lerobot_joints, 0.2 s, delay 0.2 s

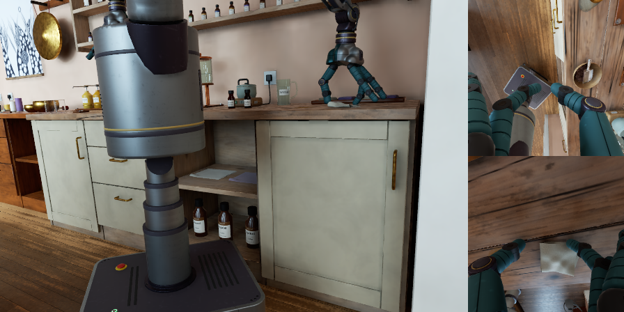R joints -26 76 -23 61 10 51 71, 814 88 933, -2 7 -100, 53 -85 -7, 103, tips 0 -67 232, 37 165 206, 0 64 235, -37 159 211. L joints -6 15 -129 133 34 44 73, -120 602 1176, 0 1 -100, 79 61 0, 22, tips 0 27 232, 37 -160 210, 0 -24 234, -37 -164 207. Torso joints 241. Camera -14 -1203 992, 24 95 -20, 97 -25 -5
{"right_j1.pos": -26.3, "right_j2.pos": 75.7, "right_j3.pos": -23.4, "right_j4.pos": 61.2, "right_j5.pos": 9.9, "right_j6.pos": 51.3, "right_j7.pos": 70.6, "right_grip.pos": 51, "right_thumb_x.pos": 0.0, "right_thumb_y.pos": -66.9, "right_thumb_z.pos": 232.0, "right_index_x.pos": 36.8, "right_index_y.pos": 164.6, "right_index_z.pos": 206.1, "right_middle_x.pos": 0.0, "right_middle_y.pos": 64.0, "right_middle_z.pos": 234.6, "right_ring_x.pos": -36.8, "right_ring_y.pos": 159.0, "right_ring_z.pos": 211.3, "left_j1.pos": -6.2, "left_j2.pos": 15.4, "left_j3.pos": -129.2, "left_j4.pos": 132.7, "left_j5.pos": 33.6, "left_j6.pos": 43.9, "left_j7.pos": 73.4, "left_grip.pos": 11, "left_thumb_x.pos": 0.0, "left_thumb_y.pos": 26.6, "left_thumb_z.pos": 231.5, "left_index_x.pos": 36.8, "left_index_y.pos": -160.5, "left_index_z.pos": 210.0, "left_middle_x.pos": 0.0, "left_middle_y.pos": -23.8, "left_middle_z.pos": 234.3, "left_ring_x.pos": -36.8, "left_ring_y.pos": -163.8, "left_ring_z.pos": 206.8, "t1.pos": 241.5}

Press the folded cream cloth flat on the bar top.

{"right_j1.pos": -25.7, "right_j2.pos": 76.0, "right_j3.pos": -23.4, "right_j4.pos": 60.4, "right_j5.pos": 10.4, "right_j6.pos": 51.5, "right_j7.pos": 71.2, "right_grip.pos": 53, "right_thumb_x.pos": 0.0, "right_thumb_y.pos": -67.4, "right_thumb_z.pos": 232.0, "right_index_x.pos": 36.9, "right_index_y.pos": 165.5, "right_index_z.pos": 205.6, "right_middle_x.pos": 0.0, "right_middle_y.pos": 68.2, "right_middle_z.pos": 234.7, "right_ring_x.pos": -36.9, "right_ring_y.pos": 165.0, "right_ring_z.pos": 205.3, "left_j1.pos": -6.2, "left_j2.pos": 15.4, "left_j3.pos": -129.2, "left_j4.pos": 132.7, "left_j5.pos": 33.7, "left_j6.pos": 43.9, "left_j7.pos": 73.4, "left_grip.pos": 11, "left_thumb_x.pos": 0.0, "left_thumb_y.pos": 26.2, "left_thumb_z.pos": 231.6, "left_index_x.pos": 36.9, "left_index_y.pos": -165.5, "left_index_z.pos": 205.2, "left_middle_x.pos": 0.0, "left_middle_y.pos": -23.2, "left_middle_z.pos": 234.2, "left_ring_x.pos": -36.9, "left_ring_y.pos": -163.4, "left_ring_z.pos": 206.7, "t1.pos": 241.3}
